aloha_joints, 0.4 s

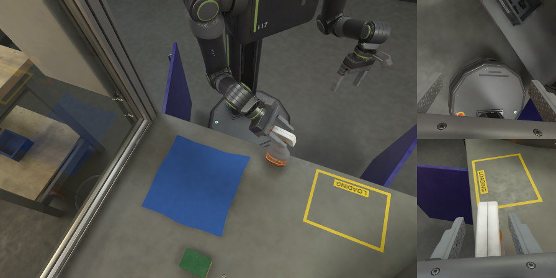R joints -5 -6 134 29 -85 -35, 438 -114 903, 63 52 -57, 64 -77 0, 55. L joints -13 18 139 34 -109 22, 305 237 824, 19 -26 -95, 3 -96 27, 110. Torso joints 706. Camera 739 -429 1666, -46 9 -88, 37 93 -9
[-0.230, 0.306, 2.420, 0.595, -1.895, 0.376, 1.00, -0.092, -0.105, 2.339, 0.505, -1.488, -0.604, 0.50, 0.706]

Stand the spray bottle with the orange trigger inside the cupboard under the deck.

[-0.230, 0.307, 2.420, 0.595, -1.895, 0.376, 1.00, -0.092, -0.101, 2.343, 0.507, -1.490, -0.600, 0.50, 0.706]
